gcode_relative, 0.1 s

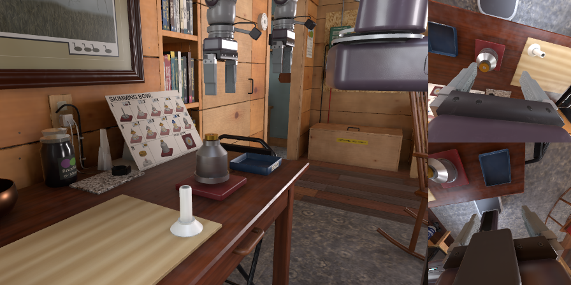R 344 -234 1113, 0 0 -100, 0 -100 0, 94. L 408 72 1062, 0 0 -100, 0 100 0, 94. Base. Camera 43 744 1103, 49 -84 -23, -87 -50 -1

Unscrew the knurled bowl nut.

T1 G91 G1 X0.6 Y0.2 Z-0.1
T2 G91 G1 X0.6 Y0.2 Z-0.2
M100 (base) 4.5 -2.6 -0.4
